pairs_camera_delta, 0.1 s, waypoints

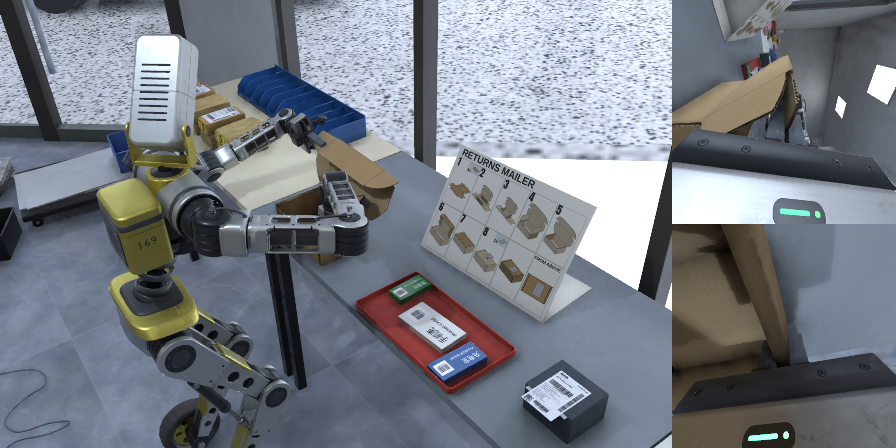R 1 71 1873, 1 84 54, 54 45 -71, 13. L -40 -231 2001, 54 45 -71, -29 -69 -66, 2. Base. Camera 1948, -7 -82 -57

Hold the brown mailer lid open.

R: position x=+0 y=+5 z=+0 rotation rx=-0.5 ry=+0.0 rz=-0.3 grip=-3 | L: position x=+1 y=-13 z=-4 rotation rx=-10.1 ry=-7.7 rz=+12.4 grip=-2 | base forward=+0 left=+0 turn_left=+0.0
